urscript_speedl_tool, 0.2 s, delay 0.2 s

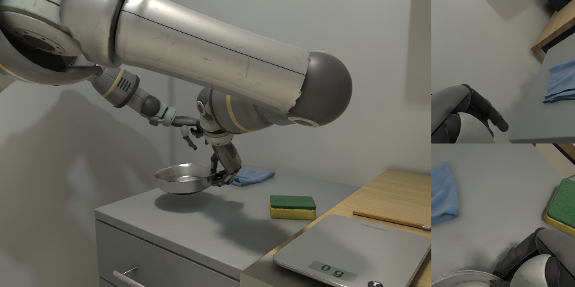R -1 256 865, -48 75 45, 85 53 1, 0, tips 13 34 104, 18 44 105, 4 46 105, -11 45 102, -24 42 92. L -49 252 1198, 42 91 0, -91 42 -1, 15, tips 12 -20 105, 13 -59 105, 5 -36 62, -8 -34 55, -18 -33 50. Camera 1046, 0 20 98, 100 0 0

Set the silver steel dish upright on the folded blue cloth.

speedl(in_tool([0.132, 0.056, -0.018, 0.04, 0.02, 0.07]), a=5) # right
rq_move(255) # right
set_thumb([0.000, 0.000, 0.000]) # right
set_index([0.000, 0.000, 0.000]) # right
set_middle([0.000, 0.000, 0.000]) # right
set_ring([0.000, 0.000, 0.000]) # right
set_little([0.000, 0.000, 0.000]) # right
speedl(in_tool([0.000, 0.000, 0.000, 0.00, 0.00, 0.00]), a=5) # left
rq_move(208) # left
set_thumb([0.000, 0.000, 0.000]) # left
set_index([0.000, 0.000, 0.000]) # left
set_middle([0.000, 0.000, 0.000]) # left
set_ring([0.000, 0.000, 0.000]) # left
set_little([0.000, 0.000, 0.000]) # left
